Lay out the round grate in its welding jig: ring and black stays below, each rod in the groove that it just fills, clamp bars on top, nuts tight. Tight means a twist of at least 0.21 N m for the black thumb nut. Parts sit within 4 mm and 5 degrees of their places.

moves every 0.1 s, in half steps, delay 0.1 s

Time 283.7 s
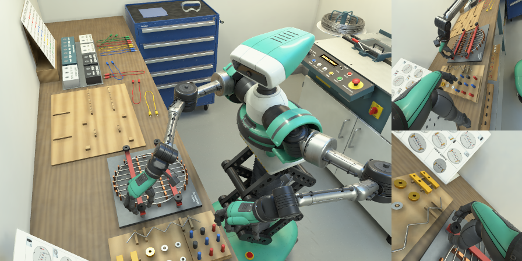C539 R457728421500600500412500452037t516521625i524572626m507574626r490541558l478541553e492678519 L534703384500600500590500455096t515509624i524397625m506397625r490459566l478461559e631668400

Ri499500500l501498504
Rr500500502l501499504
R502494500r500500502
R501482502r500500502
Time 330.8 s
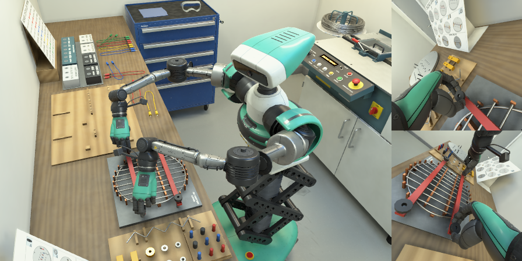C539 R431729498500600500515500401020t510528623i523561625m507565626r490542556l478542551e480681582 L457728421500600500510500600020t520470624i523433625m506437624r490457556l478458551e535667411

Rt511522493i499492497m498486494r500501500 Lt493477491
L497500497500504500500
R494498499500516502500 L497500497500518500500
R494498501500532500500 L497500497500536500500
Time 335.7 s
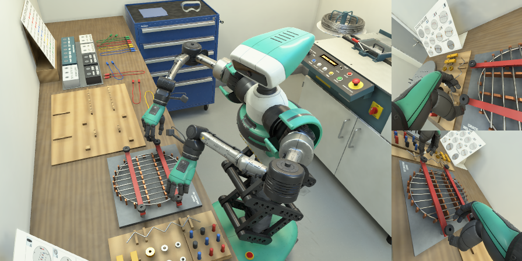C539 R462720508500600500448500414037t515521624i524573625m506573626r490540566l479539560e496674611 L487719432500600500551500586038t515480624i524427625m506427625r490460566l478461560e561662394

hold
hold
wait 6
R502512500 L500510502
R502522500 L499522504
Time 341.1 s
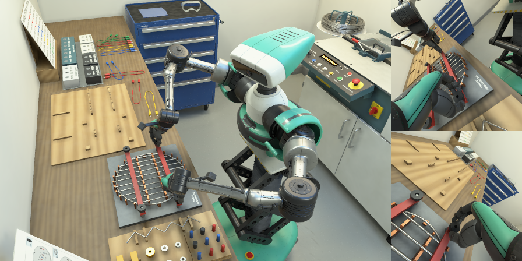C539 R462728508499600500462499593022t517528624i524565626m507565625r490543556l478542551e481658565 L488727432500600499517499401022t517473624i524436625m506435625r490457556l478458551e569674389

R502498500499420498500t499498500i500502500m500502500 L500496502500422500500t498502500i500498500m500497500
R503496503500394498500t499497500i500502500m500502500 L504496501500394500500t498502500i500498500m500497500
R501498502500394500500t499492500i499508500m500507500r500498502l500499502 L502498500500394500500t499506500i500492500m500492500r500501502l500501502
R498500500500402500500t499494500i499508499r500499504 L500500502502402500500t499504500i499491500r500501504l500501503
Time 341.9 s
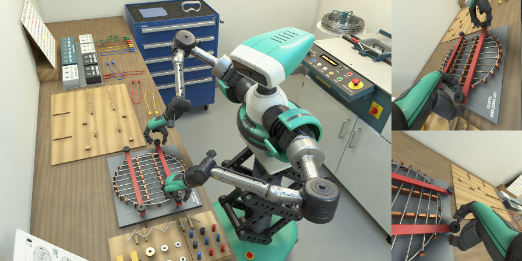C539 R462728508500600501400500501040t515520624i524575625m507574626r490540562l478539556e490652592 L487727433500600500597500474039t515480624i524426625m506426625r490460562l478460555e585672386

R500498500500400500500 L498500500498400500500l500500502
R498500501498396500500r500500502 L498500500498398500500r500500502
R496500501498406500500 L498500500498404500500r500500502
R496498501498414500500r500500501 L498500500498414500500l500500501
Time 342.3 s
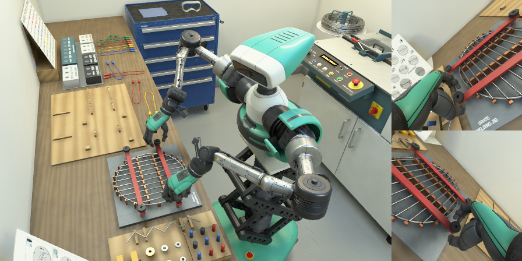C539 R462728509501600502419501441039t515520624i523574625m507574626r490540565l479539559e495659605 L487727433500600501593500536039t515480624i524426625m507426625r490460565l478460558e577669387

R498498500498418500500 L500500498499418498500
R498498500498420500500e495544511 L500500498499418498500l501500501e418478536
R496498499498418500500t500502500i500498500m500497500e484556498 L500500500499416498500t500498500i500502500m500502500l501501501e451482524
R495500503498410500500i500499500m500498499e475554484 L500500500499408498500t500497500i500501500e423482548
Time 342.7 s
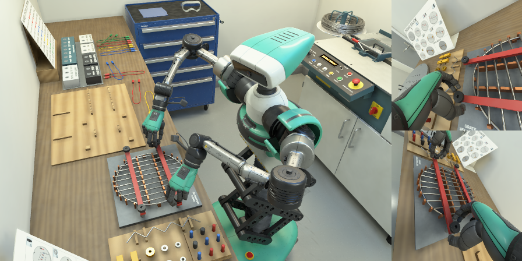C539 R462728508500600502468501405039t515520624i523574625m507574626r490540566l479539559e496666610 L487727432499600501555500584039t515480624i524426625m507426625r490460566l478460559e561666393

R498500501498402500500t500501500m500498500 L500502500497400495500t500499500m500501500e422460560
R500502500500396498500t500505500i500495500m500494500 L500502500499394496500t500495500i500505500m500506500e430440572
R499496498500394500500t500511500i500489500m500490500 L500494498499394498500t500490500i500511500m500511500e444440571
R502500499500426498500t500504500i500498500m500498500 L502496499499426498500t500496500i500501500m500502500r500500499e464466549
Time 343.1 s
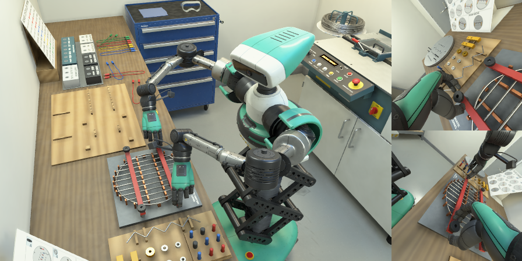C539 R461728509499600500537501407035t515522624i523572625m507571625r490540566l479539559e490673603 L487727432499600501486499599035t515478624i524428625m507428625r490460566l479461559e546658404

R500496498500468498500t500508498i500497499m499497498r500500498l500501498 L500496500500468498500t499500500i500501500m500501500
Rt501512496i499496498m499496497r500500497l500500497 Lt500501500i500503500
Rt501513496i499494498l501500497 Lt501495499i499504500m499504499
R502500500500504500500t501513497i499493499m500494499r500500497l501501497 L501498502500504500500t501489497i499506499m499507498r500499498l500499498
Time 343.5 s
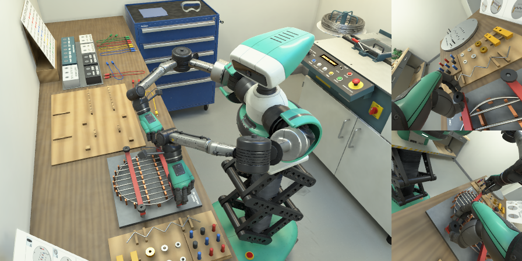C539 R461728508500600500566500425023t515529624i524567625m506566624r490540564l479539558e485674595 L487727432500600500454500589027t515474625i524433625m507432626r490460566l479461559e542653410

R502500500500538500500r500500497l501501498 L502500500500538500500t501485496i499506498m499508497r500500497l501500497
R502498500500580500500l500500498 L502498500500580500500t501489497m500507498e536486476
R502498500500600500500m500495498r500500497l500500498 L502498500500600500500t500489497r500500497l501500498
R502500500498602500500l500500498 L502498500498602500500t499488497m500507498r500500497l500500498e563490457
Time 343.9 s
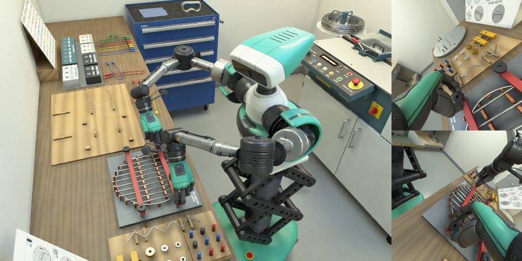C539 R461728509500600501542501409021t514530624i523567625m506565625r490540561l479540555e489674601 L487727432500600500481500598021t516472624i524436625m506434625r490460563l479461557e545652408

R502500500498598501500 L502498500500598500500t498486496i499505498m500508497l500500498
R502498500498592501500t503513496r500501498l500501498 L502498500500592500500t498485496i499506498r500500497l500500498e574506454
R500498498500588500500 L502498499500588500500l500499498
R500500498500588500500 L502498500500588500500r500499497l500499498
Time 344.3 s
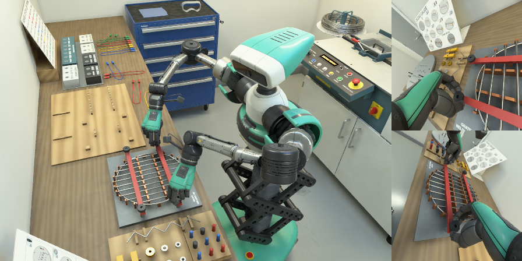C539 R461728509500600500464500407021t514529624i523566625m506565625r490540558l479540552e497671611 L487727433501600500558500582021t517471624i524436625m506434625r490460560l479461554e563653396

R500500498500588500500i499494498r500501499l500501499 L502498500501588502500e585550454
R500498498500592500500 L502498499501592502500t498486496l500499498
R500498498500598502500 L500498498502596500500r500499498
R500498500501598502500t504513496r499501499 L500498498500596500500
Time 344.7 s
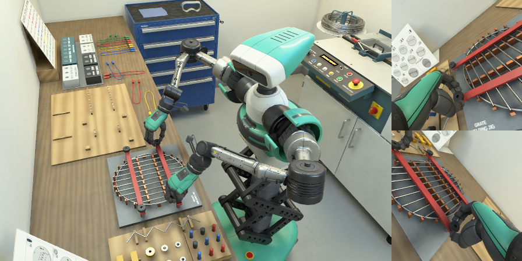C539 R462728509501600500414501449021t514529624i523566625m506565624r490541557l478542551e492668605 L487727433501600500596499528021t516471624i524436625m506434625r490459558l479459552e580663388

R498498500502592500500 L500498498501592502500
R499498498502586500500e460476417 L500498498501586502500t498486496r499498499l500499500
R498498500502586500500 L499496498502584500500e499524496
R498498500502586500500 L498496500502584500500e483534494
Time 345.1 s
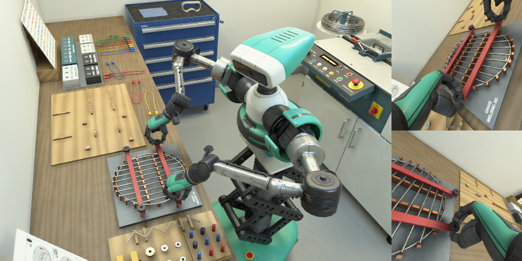C539 R462728509500600499401501513021t515529624i523566625m506564624r490542556l478542551e484665589 L488727433500600499593499463021t516471624i524436625m506434625r490458556l478458551e584668387

R498498500502588499500e477486415 L498498500502588500500e469538499
R499500498500598498500 L498496500502598499500
R498500500502606499500t502509498i500496499m500497499e504432402 L498496500502606499500t498491497i499503499m500506498e458508505
R498500500502610499500t501502500i500499500m500499500e519410400 L496498499502610500500t500498500i500501500m500501500
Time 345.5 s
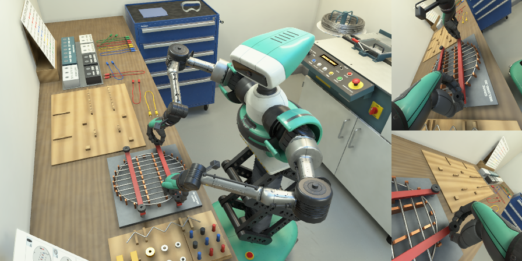C539 R462728509500600499425501566021t515529624i523566625m506564624r490542556l478542551e481664576 L488727432500600498557499418021t515471624i524436625m506434625r490457556l478458551e578673387

R498496500502586500500t500499500i500501500m500501500e521434427 L496496501502584499500t500501500i500499500m500499500
R498498501500504500500t501499500i500502500m500502500 L495496503502504499500i500499500m500499500
R497498503500428498500t501498500i500503500m500502500e513474532 L500498502500428498500t499502500i500498500m500498500
R501498502502396500500t501498500i500503500m500502500 L504498501500394498500t499502500i500498500m500497500
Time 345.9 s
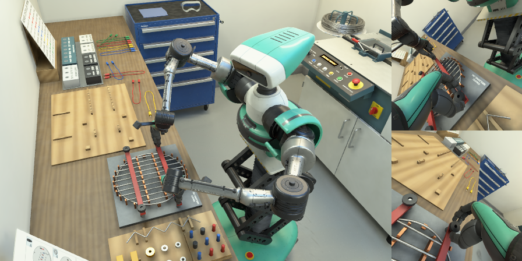C539 R461728508500600499463501593025t514527624i524567625m506566625r490542556l478542551e484650563 L487727432500600500513500401025t516473625i524434625m506433625r490457556l478458551e568673389

R504496501502392500500t500495500i500505500m500506500r500499502l500499501 L501498502502392500500t500507500i500494500m500493500r500501502l500501501
R502498500502400500500t500494500m500506500r501497503l501497503e517496578 L500498502501400502500i500493500r501503503l501502505
R500500502502408500500t500495500r500499506l501498505 L500498502500408500500t500505500m500496500r500501505l500501503
R500500502500412500500t500498500i500502500r500499504 L500500502500412500500r500501503l501502505
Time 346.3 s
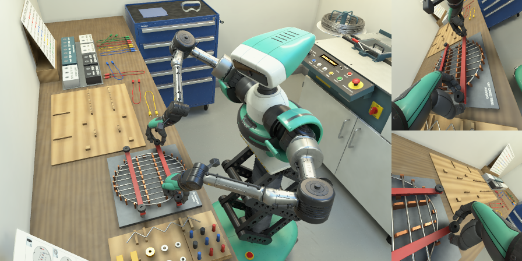C539 R462728509500600500406500535036t515521624i524572625m506572625r490540558l478540553e488648582 L488727432500600500583500444038t515479624i524428625m506426626r490459558l478460554e584673386

R500498500500412500500m500501500r500500503l500500503e519540595 L500500502500412500500r499499505l500501504e500484500
R500498500500410502500r500500502l500501503 L500500502500410500500r500501505
R500500502500402502500r500500502e529566595 L500500502498402500500r500501505e454490506
R498500501500396500500r500500502l500500502 L498500500498396500500l501500501
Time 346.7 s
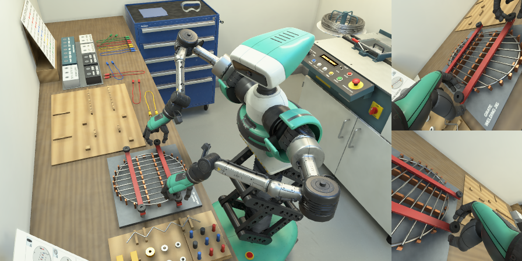C539 R462728508500600501405500469039t515520624i524574625m506573625r490540563l478540557e493658601 L488727433500600501600500506040t515481624i524426625m506426626r490459564l478461558e581670387

R495500503500402500500r500500502 L498500500498402500500l501500501
R496498501498412500500r500500502 L499500498498410500500e416476524
R498498500498416500500l501500501 L499500498498414500500
R498498500498418500500e496532507 L500500498499416498500e419470541
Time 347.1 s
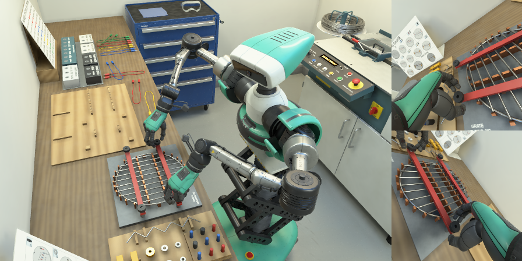C539 R462728509500600501447501415039t515520624i524574625m506573625r490540565l478539559e497665610 L487727432499600501572500569040t515481624i524426625m506426626r490460566l479461559e565666391

R498500501500418500500t500502500i500499500m500499500e484544496 L500502500499416498500t500497500i500502500m500503500
R498502501500410498500i500500501m500500501e474550480 L500500500499408498500i499501500m500502499e422486546
R498502500500402498500t500500501 L500502500499400496500t500499500m500502500e426472555
R499498498500394498500t500505500i500495500m500495500 L500498500499394496500t500495500i500505500m500506500e432440571
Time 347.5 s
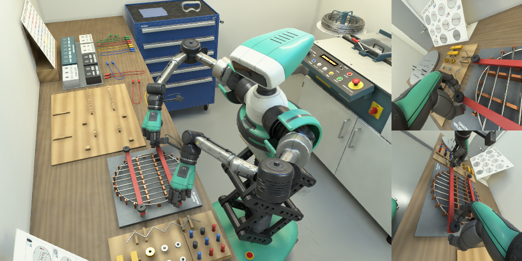C539 R461728509499600501500501400037t515521624i524574625m506573625r490540566l479539559e494672608 L487727432499600501525500597036t515479624i524427625m506428625r490460566l479461559e553664397

R502500499500394498500t500510500i500489500m500489500 L502500499499394496500t500489500i500511500m500510500e445442569
R502498499499426498500t500503499i500497499m500498499 L502496499500426498500m500505500
R500496498499470498500t500507499i500496499m500497499r500500499l500500499 L500496500500468498500t500495500i500505500m500502500e485488521
R502498499500494498500t501510497i499495498m500496498r500500497l500500497 Lt501497499i500500499m500503499
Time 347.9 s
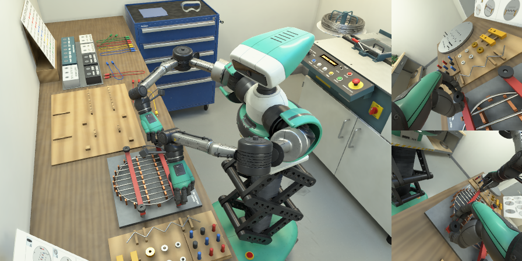C539 R461728508500600499565500424026t515527624i524568625m506568625r490540566l479539559e486674596 L487727432500600500455500589024t514473625i524435626m506434626r490460566l479461559e542654410

Rt501510498i499495499m500496499 Lt502490497i499503499m500506498r500500498l500500499
R502498500500504500500t501506499i499497500m500498500r500500497 L502498500500504500500t503485495i499506498m500508497r500500497l500500497
R502500500502536500500t501507498m500497499r500500497l501501498 L502500500500536500500t503483495i499508498m500509497l501500497
R500500500502580500500t501509498i500496499l501501498 L500498500500580500500i499508498m500509497r500500497
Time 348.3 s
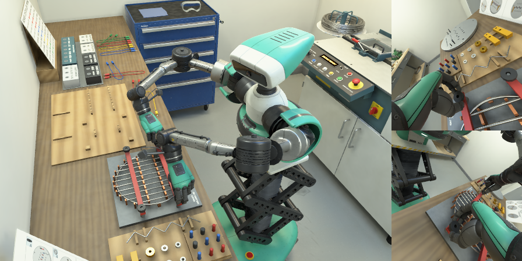C539 R461728508500600499565500424023t515528624i523567625m506566625r490540563l479540556e486675596 L487727432500600500455500590023t514472624i524435625m506435626r490460565l479461558e542654410

R501498502500600500500r500500497l500501498e544490566 L500498500500600500500r500500497l501499498e554484463
R502498500498602500500t501510498i499495499m500496499r500500497l500500498 L500498500500602500500l500500498
R500498500498596500500t502511497i499494498m500494498l500500498 L500498500500596500500t501483495r500500497l500500498
R500498500498590501500t502513497r500501498l500501498 L500498500500590500500m500507497r500500497l500500498e572508455
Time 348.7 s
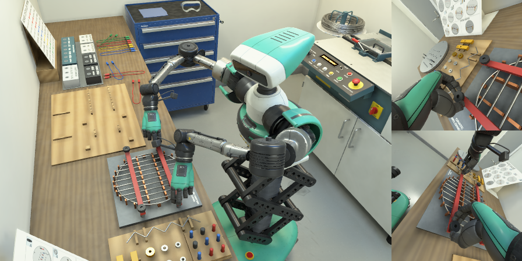C539 R461728509500600501506501400023t514529624i524567625m506567625r490540560l479541554e493673607 L487727432501600500519500598022t516472624i524435625m506436625r490460561l479460555e552651403

R500500500498586501500i499493498r500501498l500501498e513482515 L500498500500586500500
R500498500498586500500t502514497i499492499m500493498 L501498502502586500500t500483495r500499497l500499498
R500498500500588500500t502514496r500501499 L500498502502586500500e583552451
R500500498500592500500 L500498500500590502500
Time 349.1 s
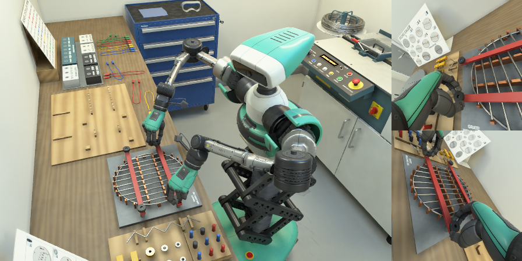C539 R462728509501600500438500422022t515529624i524566625m506566625r490541557l478541552e496669610 L487727432501600500580499560022t515472624i524435625m506435625r490460558l478460553e572658391

R500500500500596500500 L502498500500594502500m500508497r500499499l500499499
R500500500500598500500t503514496r499501499 L502498500500596500500
R498500500500594500500 L500498500502592500500e541524491
R498500500500588500500 L500498500502586500500r499499499
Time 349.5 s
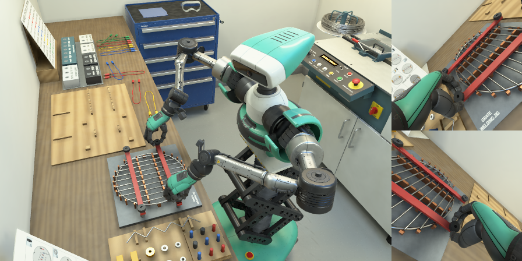C539 R462728509500600500404500472022t514529624i524566626m506566625r490542557l478541551e490666601 L487727432501600499600500503022t515472624i524435625m506435625r490459557l478459551e582665387

R500500502502586499500 L500496502502584500500e499524496
R500500502502586499500 L500498502500586500500e483532494
R500500500502588499500e476486416 L500498502500588500500e469536499
R500500500500596498500t504515496i498494498r500501500e490458409 L500498502500596500500
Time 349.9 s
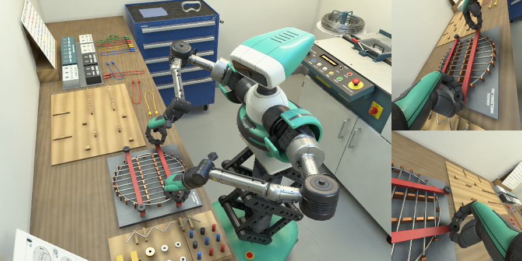C539 R462728509500600499409500542022t515528624i524565626m506565625r490542556l478542551e482663580 L487727432500600499578500437022t515472624i524435625m506436625r490458556l478459551e581672386

R500500500500606498500t503511497i499496498m500496498e504434402 L500498500500606500500t501488497i499506498m500505498r500499500
R500500500500610498500t501503500i500499500m500499500r500500499e511440406 L500496500500612500500t500497499i500502499m500501499
R500498500500592498500t500499500i501501500m500501500r500499500e512460431 L500496502500592500500t500501500i500499500m500499500r500501500
R500498502500512498500t500498500i500501500m500502500 L500498502500512500500t499502500i500499500m500499500r500501500
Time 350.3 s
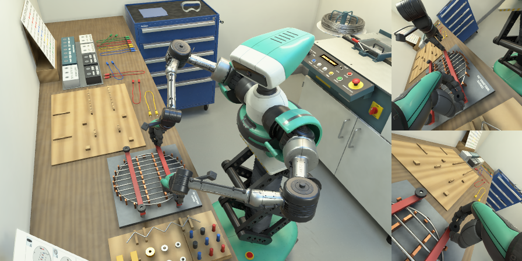C539 R462728509499600499455500589023t515528624i524565625m506566625r490543556l478542551e483653566 L488727432500600500522500402022t516472624i524434625m506435626r490458556l478459551e570674389

R501500502502434499500t500498500i500502500m500502500e512476529 L501498502499432498500t499502500i500498500m500498500
R506498501502398499500t500498500i500503500m500502500 L506498501500396498500t499502500i500498500m500497500
R506496501502392500500t500495499i500507500m500506500r500500502l500499501 L506498501500392500500t500506500i500494500m500493500r500500502l500500501
R501498502500398500500t500494499i500507500r500499504e518494580 L501500502500400502500t500506500i500494500m500493500r500501504
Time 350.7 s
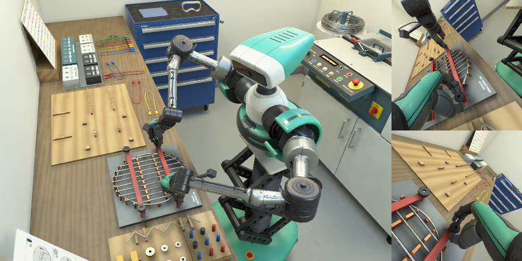C539 R462728509500600500426500567029t514524625i524568625m506569625r490541556l478541551e486648573 L488727432501600500556500417028t515475624i524432625m506432625r490459556l478459551e579673387

R500500502500408500500t500496500i499505500r500499503l500498505 L497500503500408502500t500505500i499495500l501502505
R500500500502412500500r500499506l500499504 L500500502500412500500t500502500r500501506l500501503
R500500500502412500500 L500500502500412500500l501502506e506488499
R500500500500410500500t501500500r500500504l501500502e524550600 L500500502500410502500r500500504
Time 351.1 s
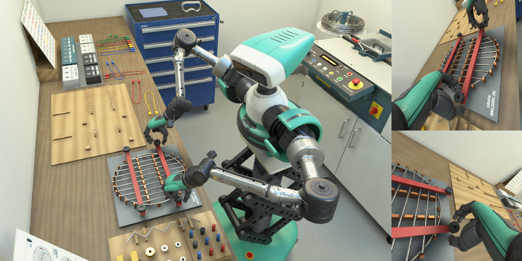C539 R461728509500600500401500513039t514520624i524574625m506573625r490540560l478539555e489649586 L487727432501600500593499463039t515481624i524426625m506426625r490460561l478460555e585673386

R500500502500402500500r500500502 L500500502498402501500e458488505
R499502504500396500500r500500502l501500502 L500500500498396500500r500500502l500500502
R498498501500404500500r500500502l500500502e531534561 L498498500498402500500
R498498501498414500500 L498498500498412500500
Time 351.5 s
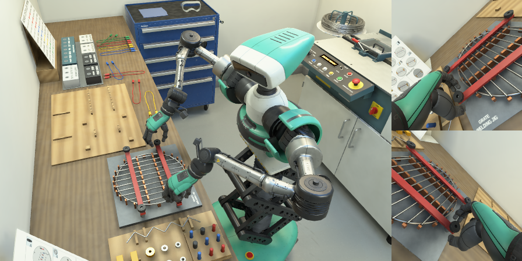C539 R462728509500600501417501444039t515520624i523574625m506573625r490540565l479539557e495659605 L488727433500600501594499533040t515481624i523426625m506426625r490460565l479461559e578670387

R498498500498418500500l500500502 L500500498498416500500
R498500500498418500500e496542509 L500502498499418498500e418480534
R496498499500418500500t500501500i500499500e484554500 L498500500497418497500t500498500i500501500m500501500
R496502501500412498500e475558484 L498500500497412497500t500497500e420486543
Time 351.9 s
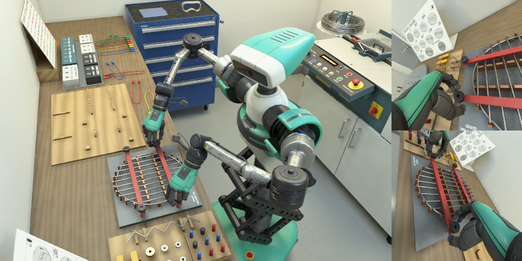C539 R462728508499600501465501406039t515520624i523574625m506573625r490540566l479539560e497665610 L487727432499600502557499582040t515481624i523426625m506426625r490460566l478461560e562665393

R498502500500402498500t500506500i500497500m500498500r500500499l500500499 L500502500499402498500t501492499i500503500m500504499r500500499l501500499e425476550
R500498498499396498500t500505500i500495500m500495500r500501500l500499500 L500500500499396498500t500495500i500505500m500505500r500499500l501500500e431448566
R502498499500392498500t500509500i500490500m500490500r500501500 L502500499499392498500t500491500i500510500m500510500r500500501e442432575
R502500499500418498500t500501500i500499500m500499500r500500501 L502496499498418500500t500499500i500501500m500501500r500500501e462448559
